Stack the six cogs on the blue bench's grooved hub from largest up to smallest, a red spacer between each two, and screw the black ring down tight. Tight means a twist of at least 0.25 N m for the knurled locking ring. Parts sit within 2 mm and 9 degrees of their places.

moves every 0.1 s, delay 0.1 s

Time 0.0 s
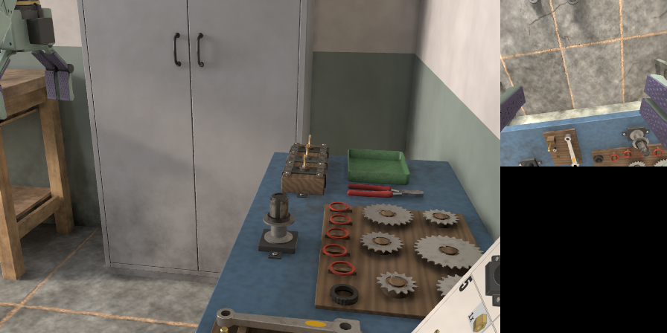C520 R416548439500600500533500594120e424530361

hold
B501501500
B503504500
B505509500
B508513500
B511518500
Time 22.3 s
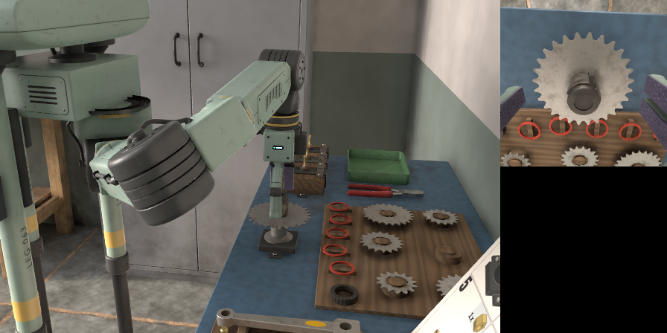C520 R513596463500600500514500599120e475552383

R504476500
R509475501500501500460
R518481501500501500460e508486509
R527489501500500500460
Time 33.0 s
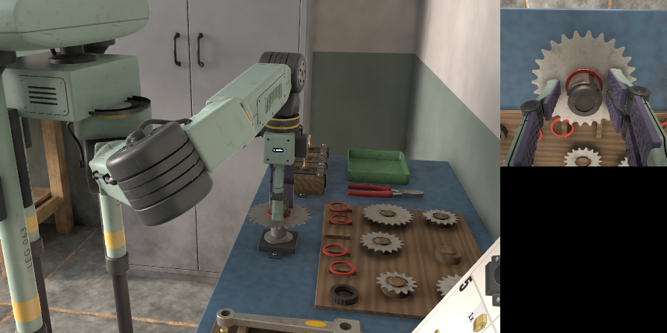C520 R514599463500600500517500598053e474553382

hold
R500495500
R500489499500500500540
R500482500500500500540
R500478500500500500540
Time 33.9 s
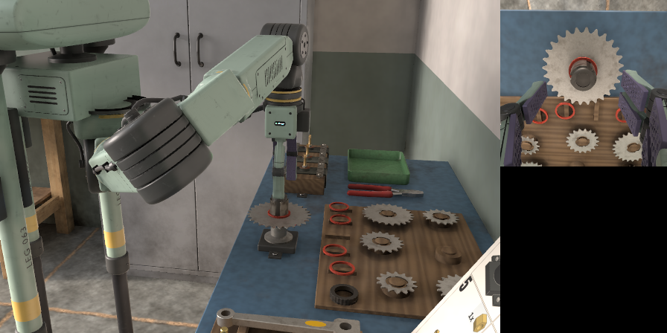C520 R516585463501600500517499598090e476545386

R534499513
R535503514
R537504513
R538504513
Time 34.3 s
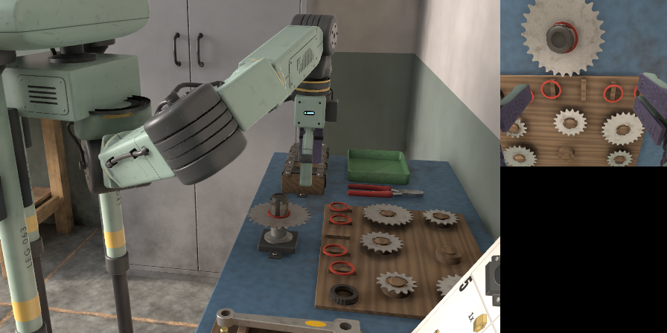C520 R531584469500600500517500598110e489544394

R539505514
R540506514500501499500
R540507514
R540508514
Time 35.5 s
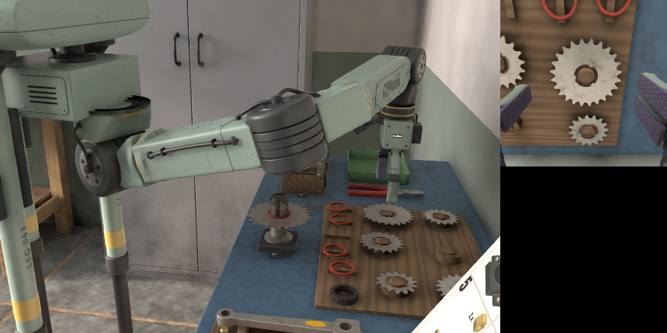C520 R570602483500600500518500598110e513553415

R500518500
R499514501
R500509501
R500505500
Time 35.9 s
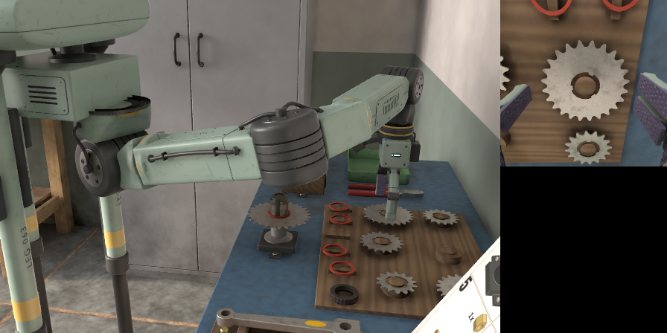C520 R570609484500600500518500598110e513556414

R500504500
R501503500
hold
hold
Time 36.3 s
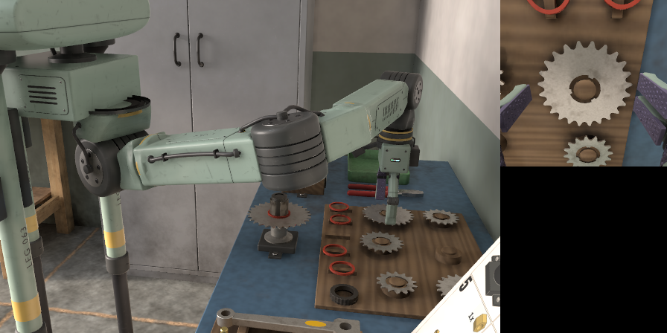C520 R571611484500600500518500598110e514557414

hold
R500501500
hold
R499503500
R499503500
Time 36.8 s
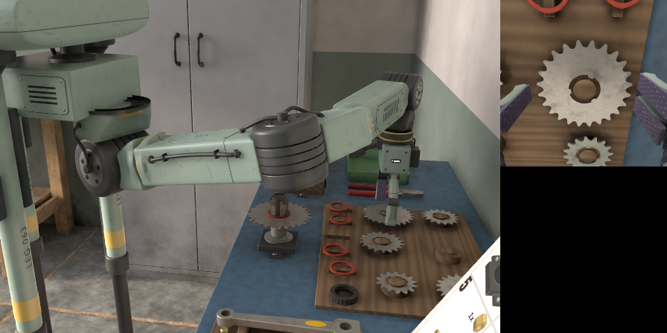C520 R571611484500600500518500598110e514557414

R500503500
R500503500
hold
hold
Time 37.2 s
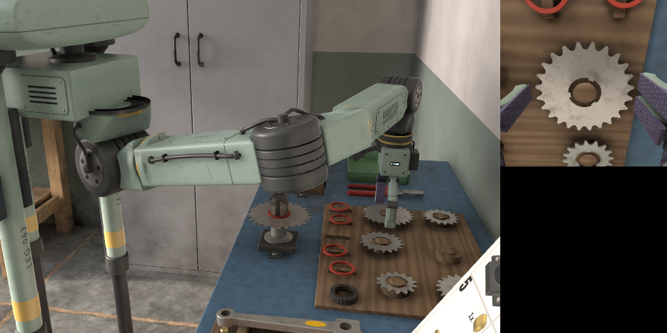C520 R570613484500600500518500598110e514558413

hold
R500500500500500500478
hold
hold
hold
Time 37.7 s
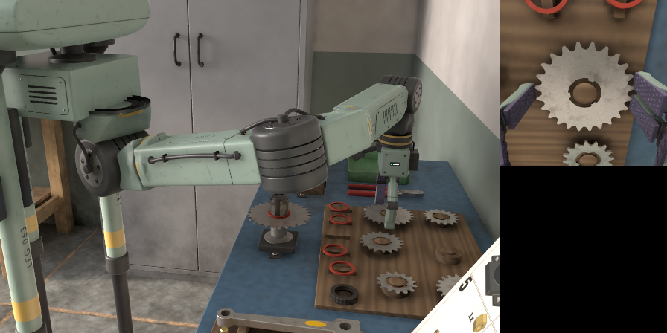C520 R570613484500600500518500598100e514558414

hold
hold
hold
hold
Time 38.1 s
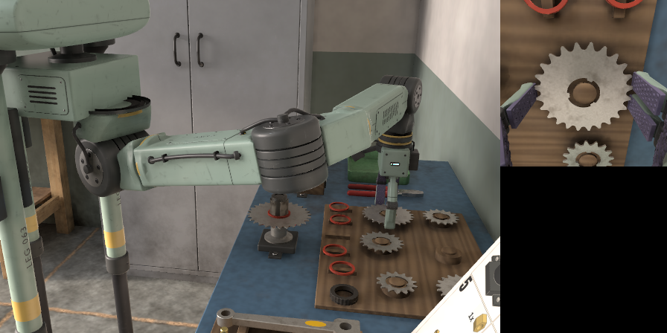C520 R570613484500600500518500598099e514558413

hold
hold
R500495500
R500490500
R500485500
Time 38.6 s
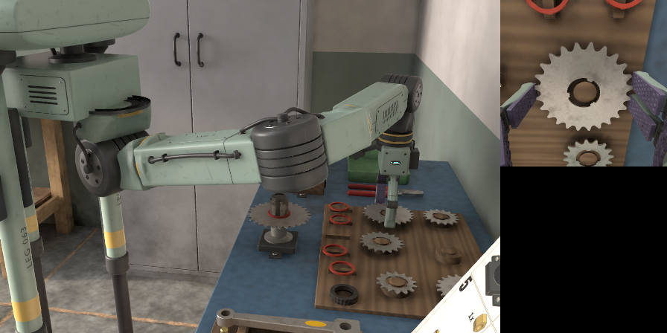C520 R570611484500600500518500598099e513557414

R499482500
R500479500500501500500
R500477500
R496475499500501500500
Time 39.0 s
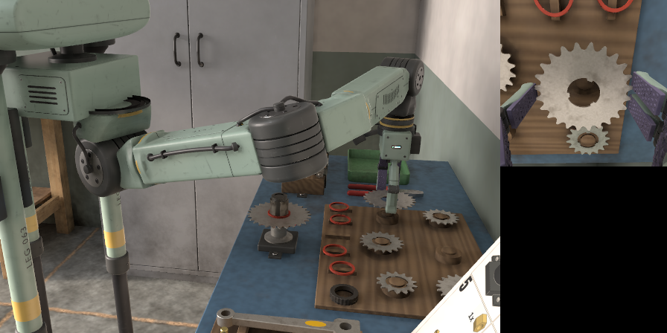C520 R570602484500600500519499598099e513552415

R493473497499502500500
R486474495
R479479492500502501500e486485489
R473485490
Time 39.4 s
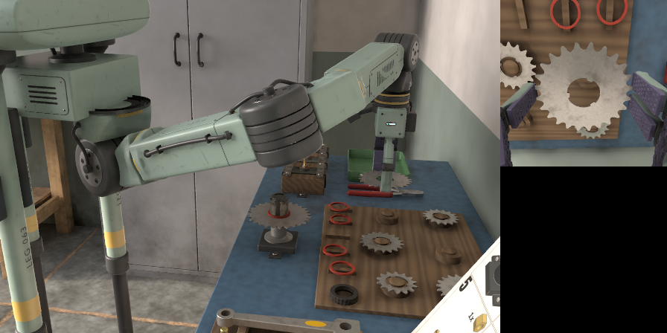C520 R564591482500600500522500598099e509546412

R469489488500502500500
R467493487500502500500
R467495487500502501500
R466495487
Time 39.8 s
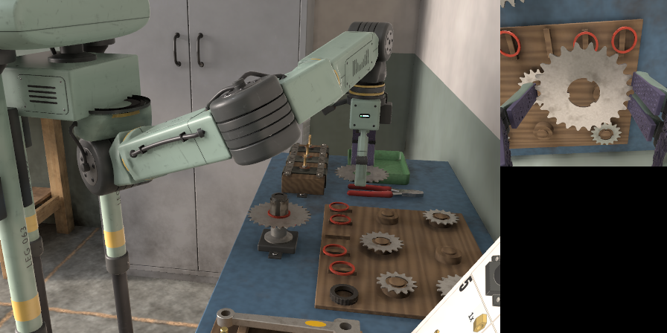C520 R550587476501600500525500597099e499543403

R465495487500502501500
R465496487500502501500
R466497488500502501500
R467498489500502501500
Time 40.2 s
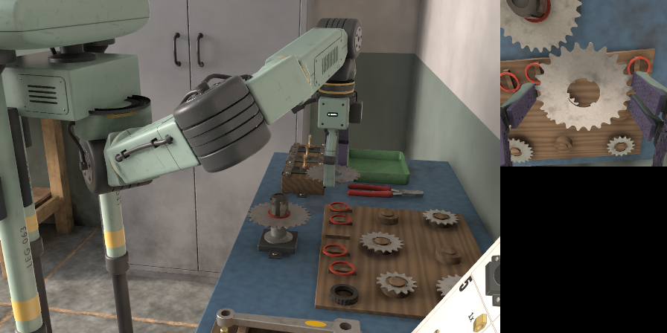C520 R535585471501600500527500596099e489543395

R468499489
R470499489500501501500
R474500490500502501500
R476501491
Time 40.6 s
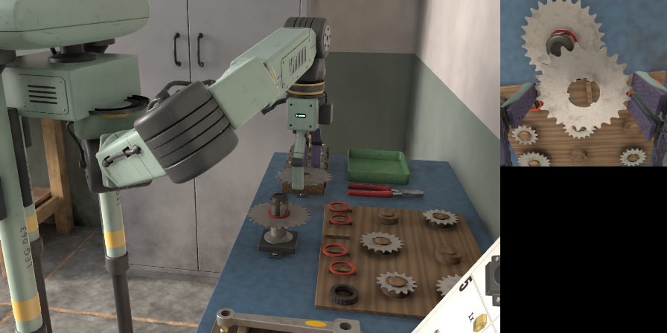C520 R522585466501600500530500596099e479543388

R478502492500501501500
R482505493
R487509495e488504493
R493511497
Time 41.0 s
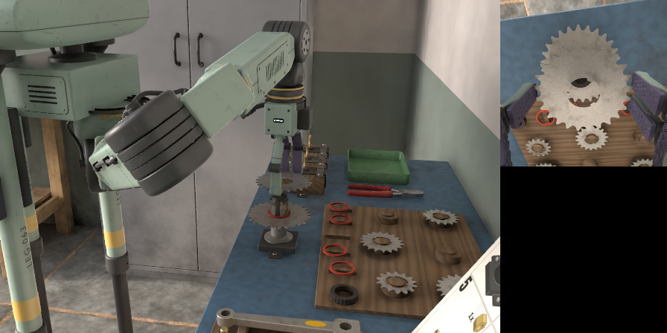C520 R514587463500600500530500595099e473545384

R497511499
R500508500
R500505500
R500504500
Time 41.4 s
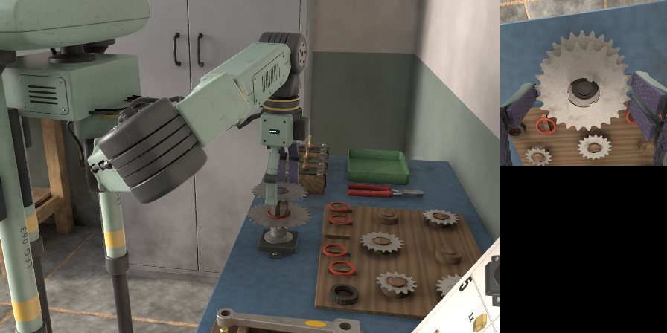C520 R513591463500600500530500595099e473547384

R500503500
R500502501
R500502501
R500501500
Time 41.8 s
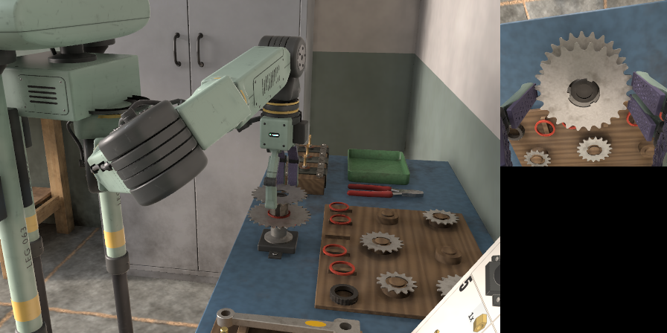C520 R513593463500600500530500595099e473548384

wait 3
R500500500
R500501500
hold
R500502500
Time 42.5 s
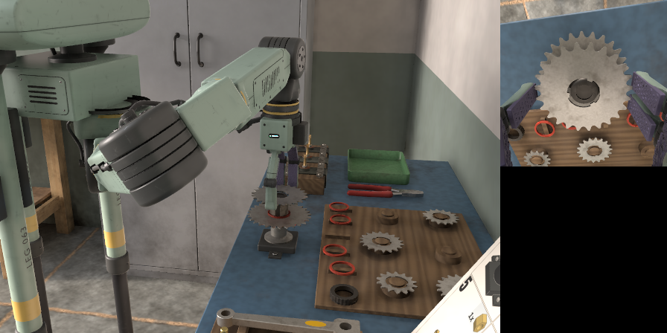C520 R513593463500600500530500595099e473548383

R500502500
R500502500
R500502500
hold
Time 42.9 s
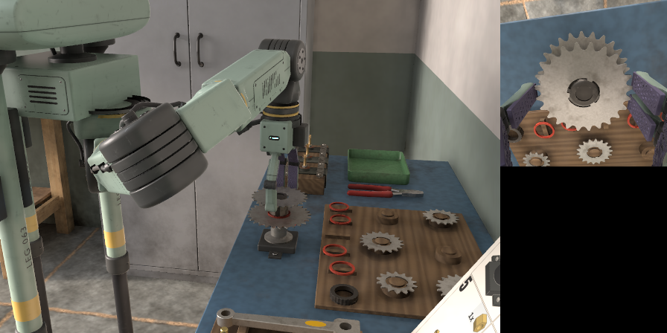C520 R513594463500600500530500595099e473548383

R500501500
R500501500
R500501500
R500501500
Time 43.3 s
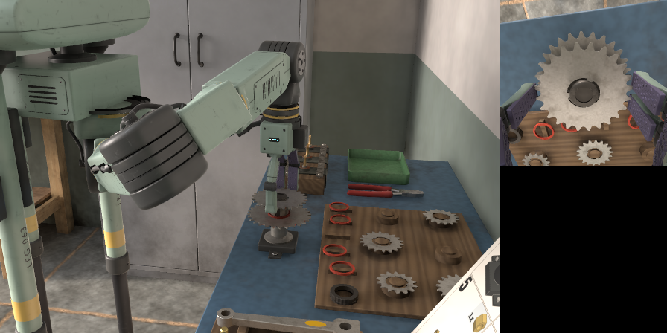C520 R513595463500600500530500595099e473549383

hold
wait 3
R500500500
R500501500
R500502500
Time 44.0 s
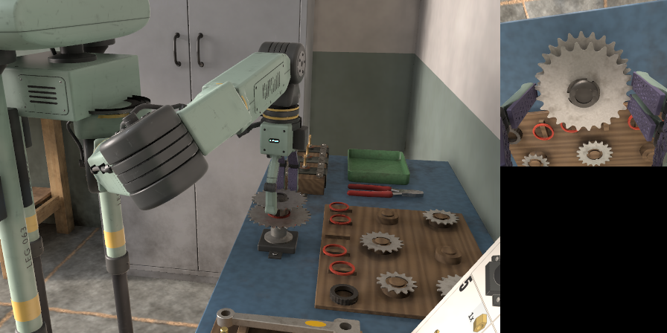C520 R513595463500600500530500595099e473549383

hold
R500501500
hold
hold
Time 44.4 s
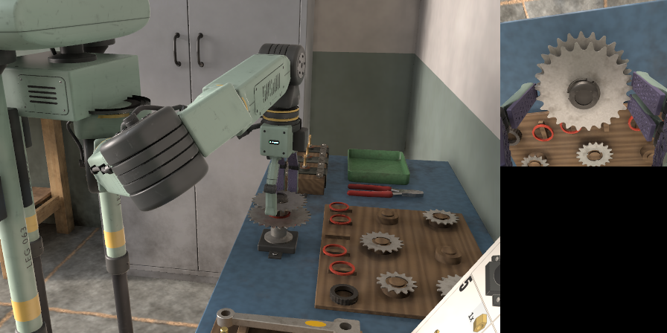C520 R513596463500600500530500595099e473549383

hold
R500501500
hold
R500502500
R500503500
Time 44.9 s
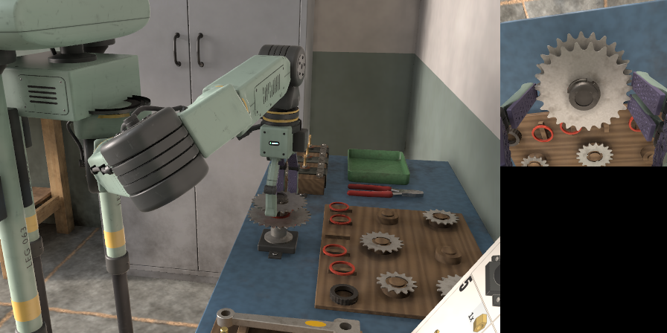C520 R513596463500600500530500595099e473549383

R500504500
R500504500
R500504500
R500505500
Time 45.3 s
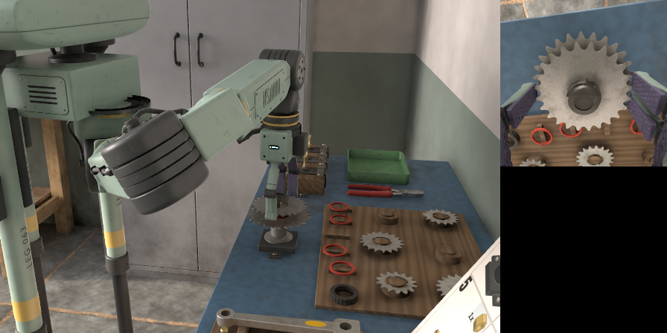C520 R513598463500600500530500595099e473550383

R500505500
R500505500
R500504500
R500503500
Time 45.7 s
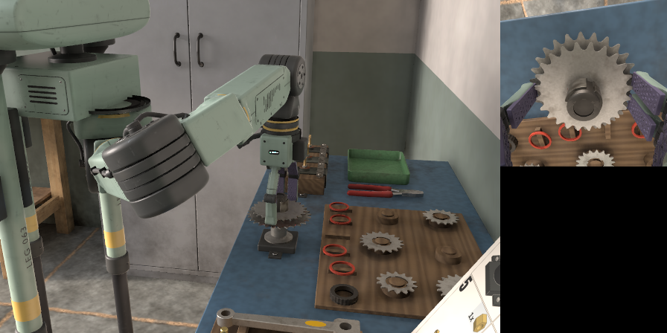C520 R513601463500600500530500595099e473551383

R500503500
hold
R500501500
hold
hold
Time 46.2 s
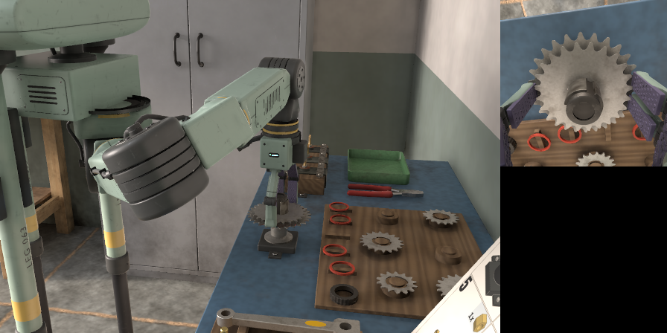C520 R513601463500600500530500595099e473552382

R500501500500500500514
R500501500500500500511
hold
hold
hold
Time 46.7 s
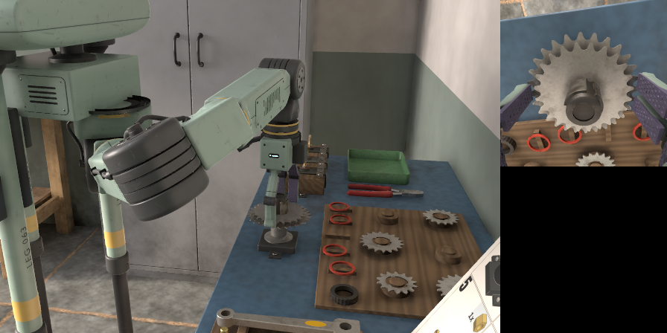C520 R513602463500600500530500595111e473552382

hold
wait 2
R500494500
R500486500
R499480500
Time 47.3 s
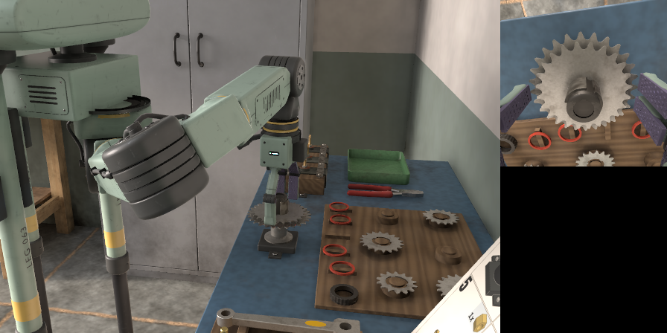C520 R513599463500600500530500595111e473551383

R500476500500500500460
R502472499500499500460
R506470497500498500460e499487505
R517479490500497501460e502494503
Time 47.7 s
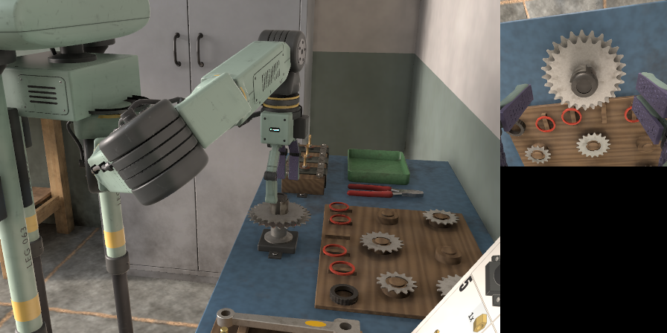C520 R514588462501600500529500596105e473547384

R528492483500497501460e506503501
R535502479500497500460
R535507479499497499465
R532514482499496500500e502499501
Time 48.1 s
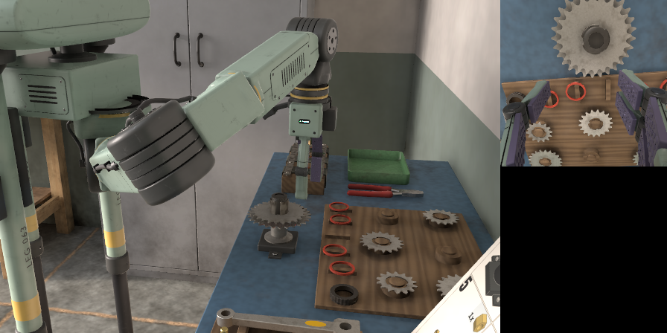C520 R528586454500600500524500597066e476549384

R527521485500496500500e499497501
R519527489500497499500e500507498
R511531493500497499500
R506532497
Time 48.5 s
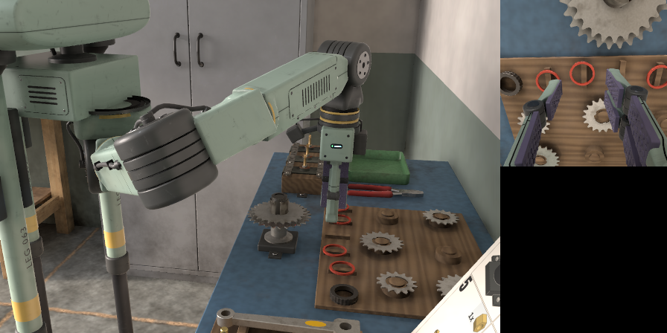C520 R537597449499600501519500598049e476551384

R502528499499498499500
R500522499
R500515499500500499500
R500510499
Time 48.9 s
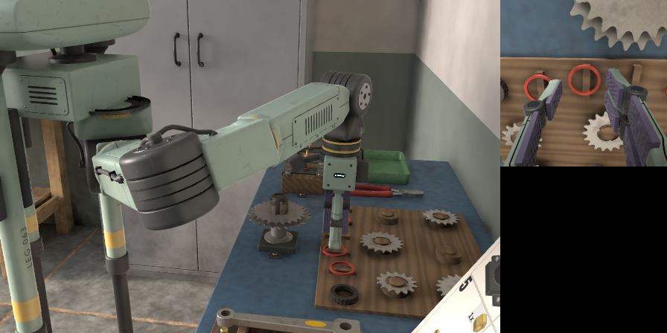C520 R538606448500600500517500598049e477555383

R500506500
R501503500
R501502500
hold
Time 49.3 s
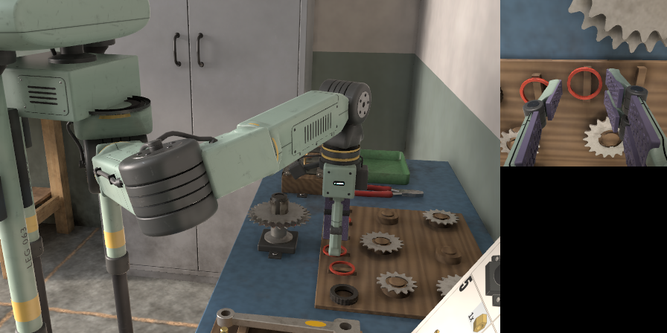C520 R538609448500600500518500598049e477557382

hold
hold
R500502500
R500503500
R500504501
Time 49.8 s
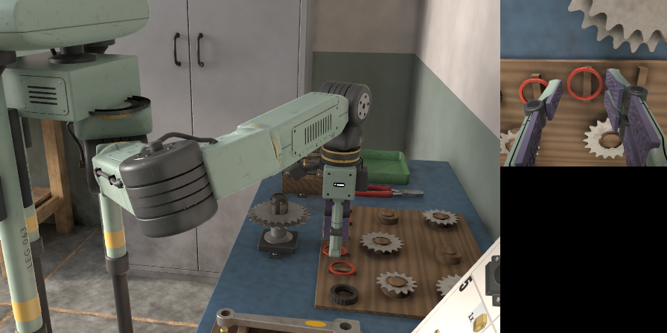C520 R538609448500600500518500598049e477558382

R500505501
R500505500
R500503499
R500502500
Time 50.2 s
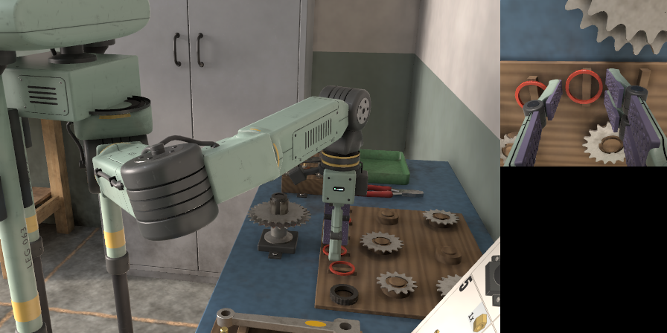C520 R538611448500600500518500598049e477559382

hold
R500500500
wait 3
R500500500500500500486
hold
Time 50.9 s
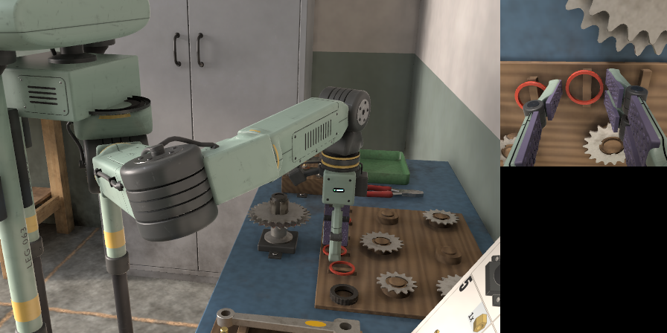C520 R538611448500600500518500598049e477559382

hold
hold
hold
hold
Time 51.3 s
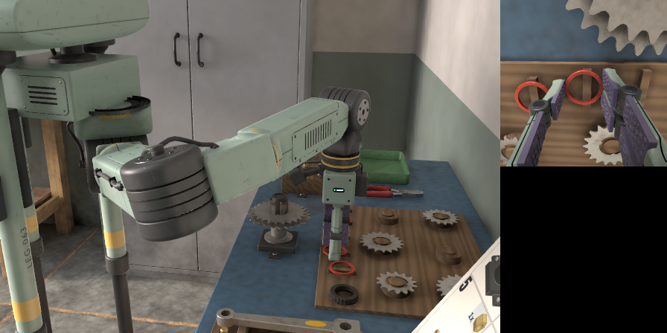C520 R538611448500600500518500598041e477559382

hold
hold
R500494501
R500487501
R499481501
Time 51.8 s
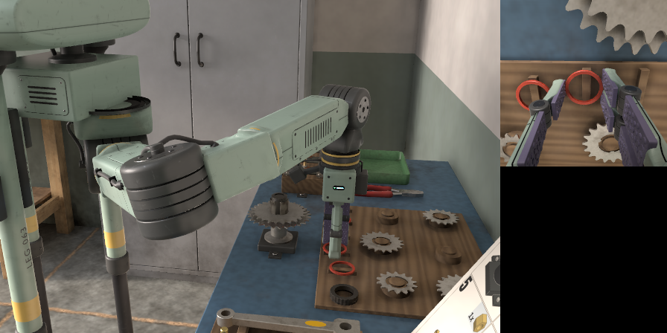C520 R538609449500600500518500598040e477557382

R499477500
R500473500
R500470501
R497468502
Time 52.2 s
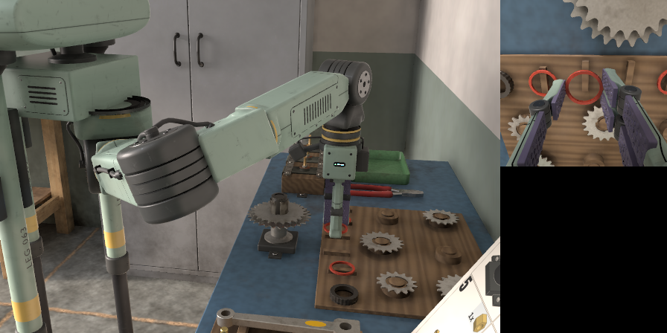C520 R538599449500600500517500598040e477554383

R492467504
R483473508
R475479513
R471487516e491487501
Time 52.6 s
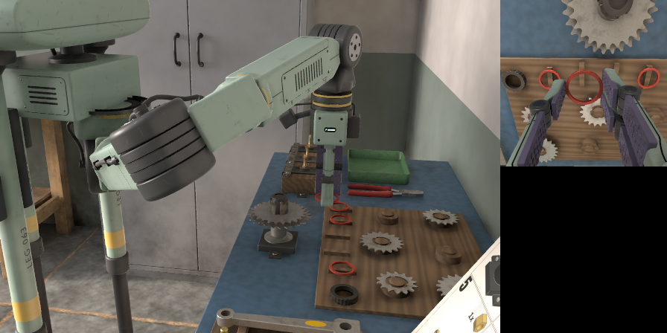C520 R532586452501600500518500598040e475547385

R470493518e492489501
R471497517e493493500
R473500515e494496500
R479506512e496499499
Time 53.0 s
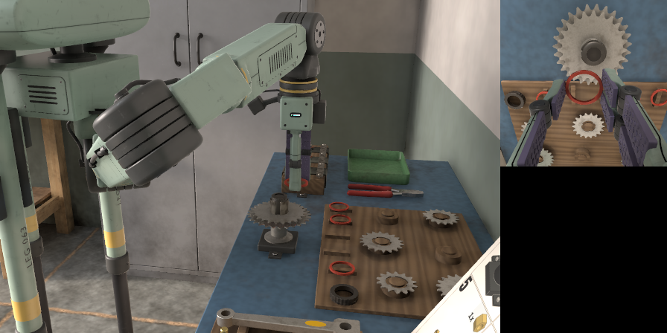C520 R518583460501600500518500598040e471542385

R484512509
R491514505
R496514502
R499510501
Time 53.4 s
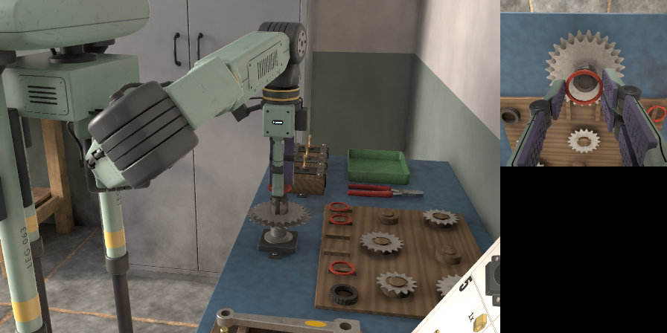C520 R513588462500600500518500598040e470543384

R500506500
R501505500
R501504500
R500503500
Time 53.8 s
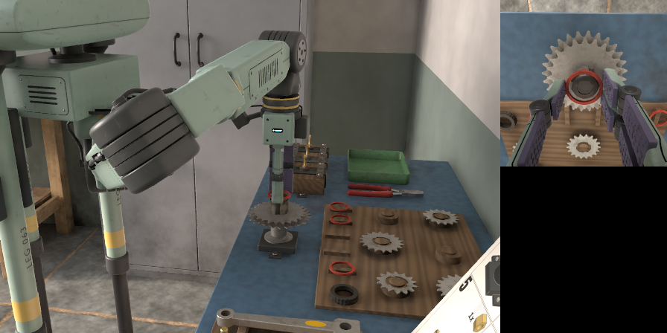C520 R513591462500600500518500598040e471544384

R500502500
hold
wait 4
R500501500
R500502500
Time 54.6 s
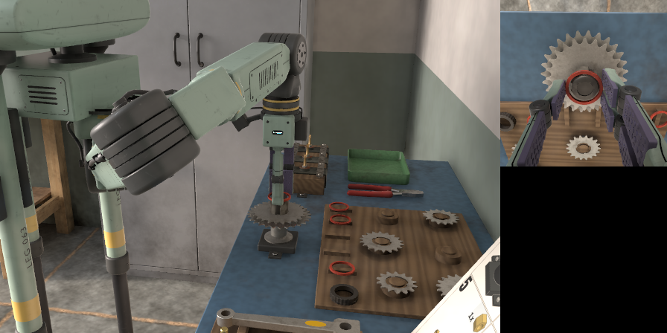C520 R513591462500600500518500598040e471544384

R500502500
hold
R500501500
R500502500
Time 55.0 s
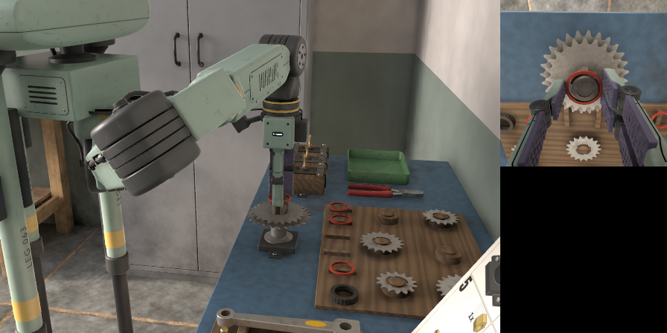C520 R513592462500600500518500598040e471545384

hold
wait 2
R500500501
hold
hold
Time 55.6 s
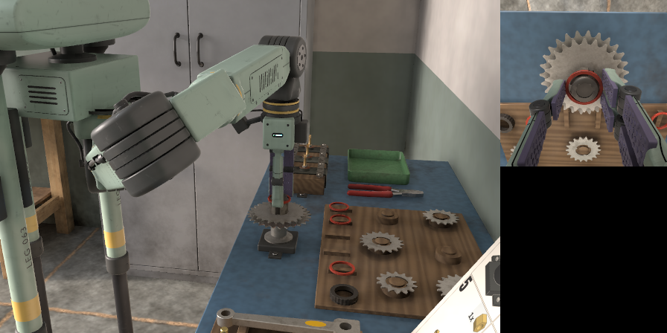C520 R513592463500600500518500598040e471545384

hold
R501502500
R501503500
R500503500
R500504500
